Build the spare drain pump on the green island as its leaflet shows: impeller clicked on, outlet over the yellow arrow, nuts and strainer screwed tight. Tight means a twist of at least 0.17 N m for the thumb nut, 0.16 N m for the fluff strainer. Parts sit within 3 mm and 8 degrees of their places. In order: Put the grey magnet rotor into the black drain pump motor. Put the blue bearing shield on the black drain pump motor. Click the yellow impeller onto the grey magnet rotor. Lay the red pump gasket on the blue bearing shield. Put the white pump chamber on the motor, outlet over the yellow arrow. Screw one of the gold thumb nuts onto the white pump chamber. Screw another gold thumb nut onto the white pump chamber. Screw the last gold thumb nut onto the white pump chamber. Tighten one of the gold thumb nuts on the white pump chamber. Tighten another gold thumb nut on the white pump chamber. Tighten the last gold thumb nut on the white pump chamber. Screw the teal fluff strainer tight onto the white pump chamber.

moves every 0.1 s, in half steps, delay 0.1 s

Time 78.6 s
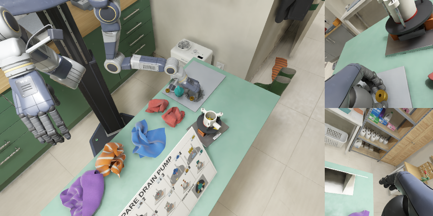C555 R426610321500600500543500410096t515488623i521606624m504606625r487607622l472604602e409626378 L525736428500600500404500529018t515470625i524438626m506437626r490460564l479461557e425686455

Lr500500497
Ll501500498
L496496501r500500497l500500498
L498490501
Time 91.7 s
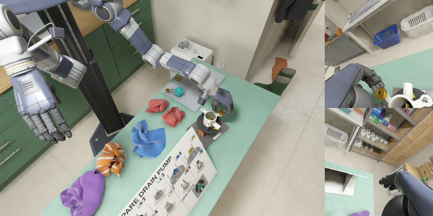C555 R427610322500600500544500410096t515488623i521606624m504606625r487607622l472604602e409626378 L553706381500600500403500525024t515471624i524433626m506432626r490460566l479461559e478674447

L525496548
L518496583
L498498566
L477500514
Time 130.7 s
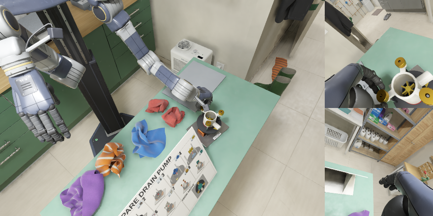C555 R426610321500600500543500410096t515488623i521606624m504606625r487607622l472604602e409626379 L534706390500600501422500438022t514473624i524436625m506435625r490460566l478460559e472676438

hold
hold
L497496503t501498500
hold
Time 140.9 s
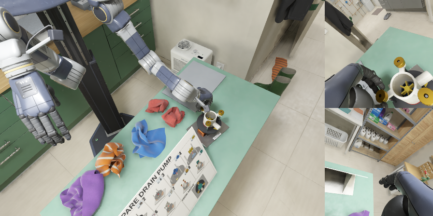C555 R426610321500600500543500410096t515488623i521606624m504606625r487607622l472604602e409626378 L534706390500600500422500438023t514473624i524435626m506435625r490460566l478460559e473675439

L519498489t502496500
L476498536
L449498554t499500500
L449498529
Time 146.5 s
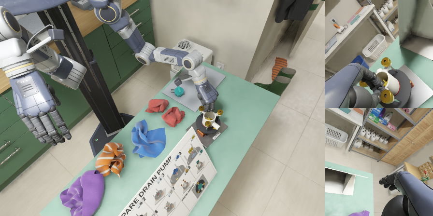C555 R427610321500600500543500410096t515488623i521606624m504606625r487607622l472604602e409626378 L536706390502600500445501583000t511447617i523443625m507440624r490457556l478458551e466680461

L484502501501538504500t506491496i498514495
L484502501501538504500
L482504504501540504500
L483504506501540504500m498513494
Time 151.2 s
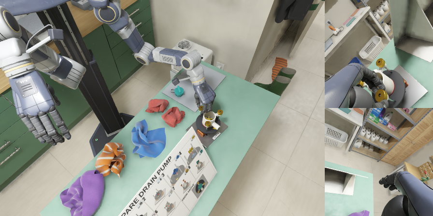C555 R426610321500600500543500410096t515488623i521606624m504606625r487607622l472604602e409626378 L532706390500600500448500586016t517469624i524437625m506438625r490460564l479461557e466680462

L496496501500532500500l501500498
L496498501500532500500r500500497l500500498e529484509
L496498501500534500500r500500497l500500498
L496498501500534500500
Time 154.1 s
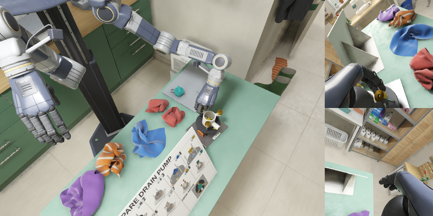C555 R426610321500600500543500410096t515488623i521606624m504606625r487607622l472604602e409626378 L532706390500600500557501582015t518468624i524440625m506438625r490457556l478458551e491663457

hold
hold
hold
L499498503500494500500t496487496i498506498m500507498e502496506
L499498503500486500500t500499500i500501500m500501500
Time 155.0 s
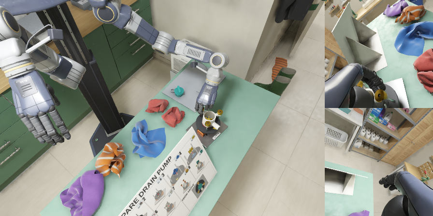C555 R426610321500600500543500410096t515488623i521606624m504606625r487607622l472604602e409626378 L532706390500600500547500588019t518470624i525437626m506435626r490457556l478458551e489665460

L503470478500476500500t498509500i500490499m500492499r500501504l500502503
L507476453500470500500t498508501i499490500m500493500l500501503
L511486433500466500500t498505501i499493500r500502507l501502506
L513496421500464500500t498501500i499499500l500500504
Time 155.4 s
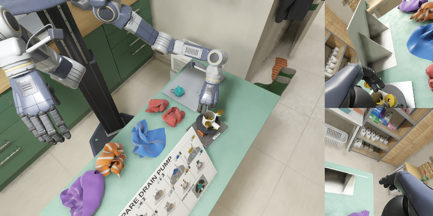C555 R426610321500600500543500410096t515488623i521606624m504606625r487607622l472604602e409626378 L533700385500600500530500595033t517477624i524430625m506429625r490458559l478459553e489665458

L512500430499470498500i500501500r500499503
L509498448499472498500t499500500r500500502l500500502
L504498475499456498500r500500502e491510499
L498498494499436498500r500501503
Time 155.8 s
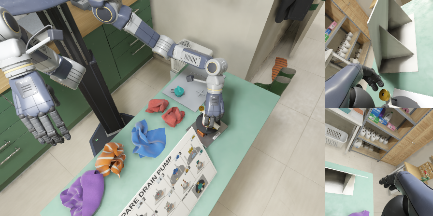C555 R426610321500600500543500410096t515488623i521606624m504606625r487607622l472604602e409626378 L537700369500600500506500600035t515478624i524428625m506428625r490458563l478460557e490664451

L494498502499418498500r500501501l501500501
L494498502500404500500r500501501
L496498499500398500500l500501501
L497498497501396497500l500501501
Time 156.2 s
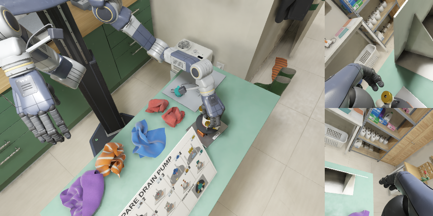C555 R426610321500600500543500410096t515488623i521606624m504606625r487607622l472604602e409626378 L537700369500600500448500585035t515478624i524428625m506428625r490460566l479460559e482671453

L497498499501396497500
L498500501500400500500e504490444
L499498503502414499500
L499496503502432499500
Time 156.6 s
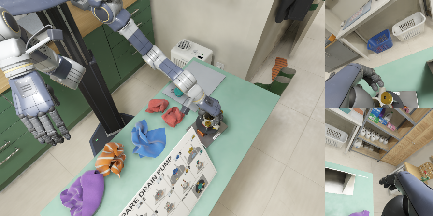C555 R426610321500600500543500410096t515488623i521606624m504606625r487607622l472604602e409626378 L537700368499600499403500523035t515478624i524428625m506428625r490460566l478461559e478673444

L496498501502462499500
L494498502502488499500
hold
hold
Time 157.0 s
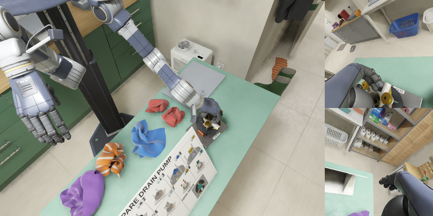C555 R426610321500600500543500410096t515488623i521606624m504606625r487607622l472604602e409626379 L537700368500600500400500491035t515478624i524428625m506428625r490460566l478461560e479670437

hold
hold
L498504501t500497500m500501500
L498508501t500491498i499503500m500504499r500499498l500500499
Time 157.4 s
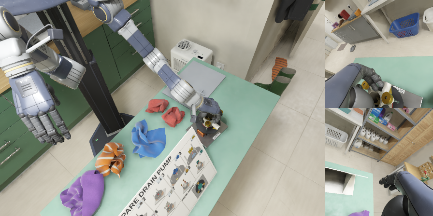C555 R426610321500600500543500410096t515488623i521606624m504606625r487607622l472604602e409626378 L537700369500600500400500491035t515478624i524428625m506428625r490460566l478461560e479670437

L496516501t500496499i500501500m500502499r500499500l501500500
L496522501t501490498i499505500m500505499r500499498l501500498
L498520501t500499501i500504500m500503501r500500501l500500501
L498514501
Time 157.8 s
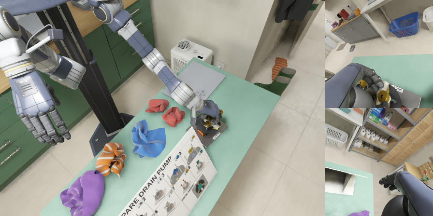C555 R426610321500600500543500410096t515488623i521606624m504606625r487607622l472604602e409626378 L537705368500600500400500491024t516471623i523432625m506432624r490459565l479461559e478671437

L499506503t499505501i501504500m500503501l500500501
L497502503500502500500i500504500m500505500
L496498501500516500500i500504500m501505500
L496498501500530500500i500504500m501505500
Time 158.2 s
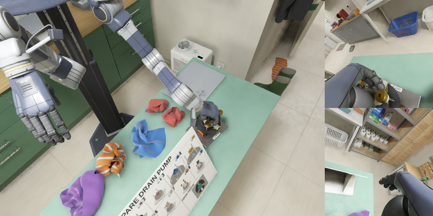C555 R426610321500600500543500410096t515488623i521606624m504606625r487607622l472604602e409626379 L537706368500600501400500494024t515475624i524436625m506437625r490460566l479461560e478672437

L496498501500536500500i500499500m500505500e501506527
L496496501498538501500t501491498i499503499m500503498
L496498499498538501500t502481495i499508497m499507496r500500497l500500498
L496498499499536498500t503473491i498513496m499511494l501500497
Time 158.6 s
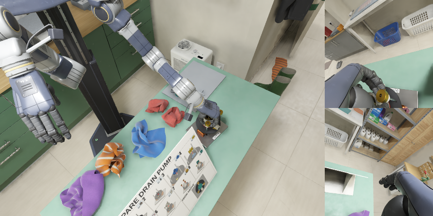C555 R426610321500600500543500410096t515488623i521606624m504606625r487607622l472604602e409626378 L537706369500600500402500521019t515472624i523437625m506440625r490460566l479461560e477673443

L496496499499536498500t502478493m499510495r500500497
L496496499500536500500t502483495i498510497m500507497r500500497l501499497
L496496499500536500500t501485496r500500497
L496496499498536501500t502482494i499512496m500508496l500500498
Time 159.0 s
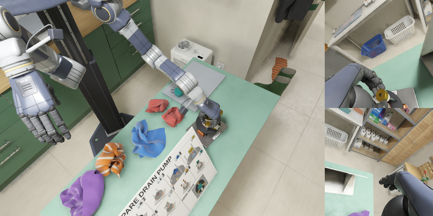C555 R426610321500600500543500410096t515488623i521606624m504606625r487607622l472604602e409626378 L537706369500600501412500548016t515470623i523437625m506441624r490460562l479460556e476675448

L496496499498536501500t502479493i498513496m500509496r500500497l500500498
L496496499500538500500t502476491i498514495m500510495l500500498
L496496499500538500500r500499497l500499498e518490515
L493498498500536500500t500477491i498515494l500499498
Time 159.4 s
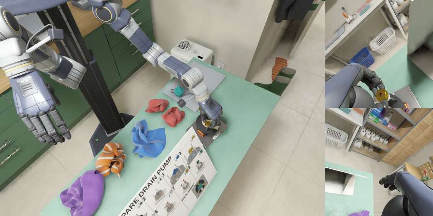C555 R426610321500600500543500410096t515488623i521606624m504606625r487607622l472604602e409626378 L537706369500600500429500570016t517470624i523437625m506442624r491460559l479460553e477674451

L493498498500536500500
L493496498500538500500t497477492r499499499l500499499
L493496498500538500500
L494498500498536501500
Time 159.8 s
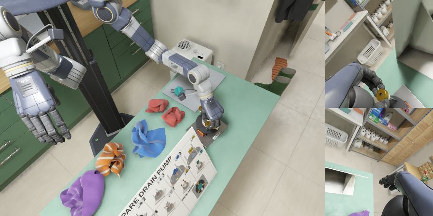C555 R426610321500600500543500410096t515488623i521606624m504606625r487607622l472604602e409626378 L537706369501600500451500587015t520470624i523437625m506442624r490458557l478459552e481672454

L494496500499522503500t493477491m500507497r500499499
L492496501501508502500
hold
Lt490477491i499515495r500499499
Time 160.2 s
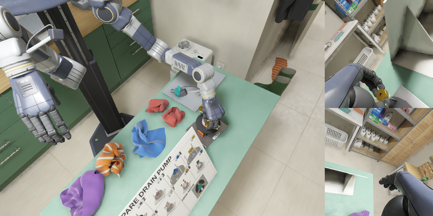C555 R426610321500600500543500410096t515488623i521606624m504606625r487607622l472604602e409626378 L538706369500600500463500593015t522469624i523437625m505443624r490458556l478458551e483671454

L492498501500504500500
L491498499500518500500t489477491
L491498499501532502500
L489498500501538502500
L487498500501538502500t502482493i497517494
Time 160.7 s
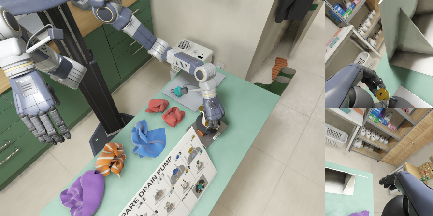C555 R426610321500600500543500410096t515488623i521606624m504606625r487607622l472604602e409626378 L538706369501600499474501597012t510467622i525436625m505444624r490457556l478458551e485669454

L485498501501524502500t508484495i496521493m500508497
Lt510485496i496521493m500506498
Lt512484495i497516495m500507497
L487498506503502501500t512484494i498516495m499508497
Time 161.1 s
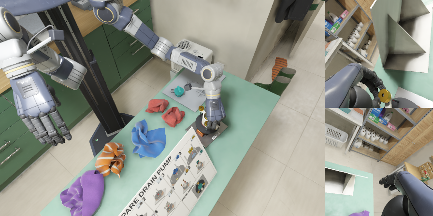C555 R426610321500600500543500410096t515488623i521606624m504606625r487607622l472604602e409626378 L538706368501600499492501600000t505458620i523440625m506449622r490457556l478458551e487667453

Lt512483493
Li497517494m499510496
L489498506503498501500t511483493
L489488506503492501500t510491497i497510496m500503497r500501502l500500501
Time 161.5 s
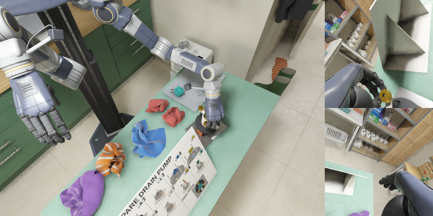C555 R426610321500600500543500410096t515488623i521606624m504606625r487607622l472604602e409626378 L538706368501600499492501600000t506458620i525440626m505448624r490457556l478458551e488667453

L489478506501486502500t508507502i499498498m501490500r500501503l501502503e502496506
L490472508501482502500t506518504i501489500m501486501r500502508l501502507
L492478507503480501500t506512504i500496500m501492502r500501505
L495490504503472501500t504515503i500490501m500489502
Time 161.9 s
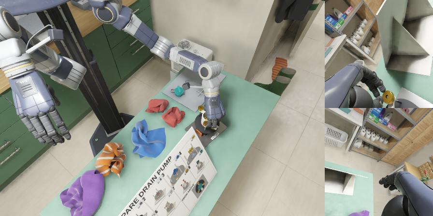C555 R426610321500600500543500410096t515488623i521606624m504606625r487607622l472604602e409626378 L537702368500600499483501599008t512463622i524439624m506441624r490458559l479460554e487667454

L498496501500462500500t502507501r500500502l500500502
L497500499500446500500
L496500499502436499500r500500502
L494496502500446500500r500500502l500500501
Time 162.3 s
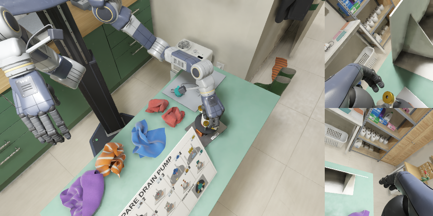C555 R426610321500600500543500410096t515488623i521606624m504606625r487607622l472604602e409626378 L537701369500600500455500589032t515477625i524430625m506430626r490459564l479461559e483670454

L492496503499462498500
L494498502501480497500r500501501
hold
L498498501500500500500
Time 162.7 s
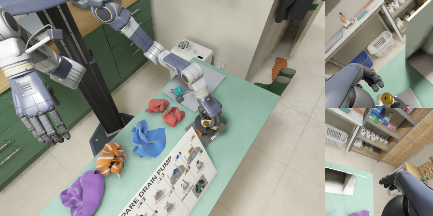C555 R426610321500600500543500410096t515488623i521606624m504606625r487607622l472604602e409626378 L536701369501600500430501571033t515477625i524429625m506430626r490459566l479461560e479673452

L498498501
Lt500499500i500501500m500501500
L494500502
L492504503t500498500
